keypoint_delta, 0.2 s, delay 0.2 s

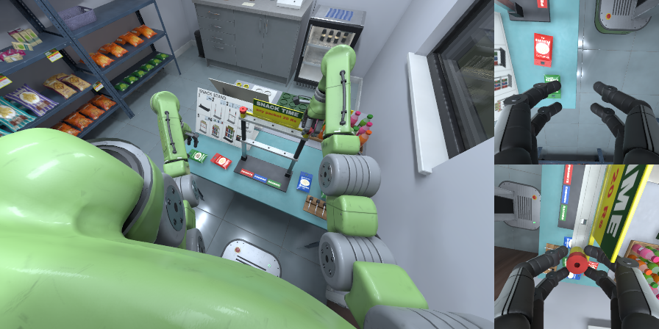R 246 495 460, 0 100 0, 20 0 98, 22, tips 18 -19 147, 18 19 147, -18 19 146, -18 -19 147. L -275 623 456, 0 100 0, -40 0 -92, 45, tips 18 31 146, 18 -30 146, -18 -30 146, -18 30 146. Base. Camera 910, 0 86 51, 100 0 0

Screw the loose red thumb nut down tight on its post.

R500500500503500515497500485t500508500i500492500m500492500r500508500 L500500500502500504498500496t500500500i500500500m500500500r500499500 B500500500
